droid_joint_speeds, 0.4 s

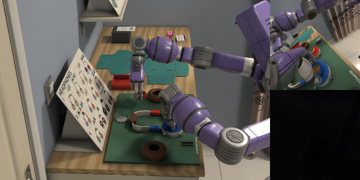R joints 128 9 -55 14 96 -98 -77, 661 -120 85, 0 4 -100, 5 100 4, 47, tips 15 15 124, 24 77 125, 6 76 125, -10 43 56. L joints 123 42 -78 93 114 -71 -36, 517 63 58, 1 -4 -100, -5 100 -4, 47, tips 16 -15 125, 23 -77 125, 6 -77 125, -10 -43 56. Torso joints 360. Base. Camera 537 1467 988, 8 -87 -48, -100 -8 -3

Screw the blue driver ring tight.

[0.05, -0.07, -0.01, -0.18, -0.01, -0.01, -0.09, 0.67, 0.000, 0.000, 0.000, 0.000, 0.000, 0.000, 0.000, 0.000, 0.000, 0.000, 0.000, 0.000, -0.01, 0.00, 0.03, -0.02, -0.02, -0.01, -0.01, 0.66, 0.000, 0.000, 0.000, 0.000, 0.000, 0.000, 0.000, -0.002, 0.000, 0.000, 0.000, 0.000, 0.000, 0.000, 0.000, 0.000]
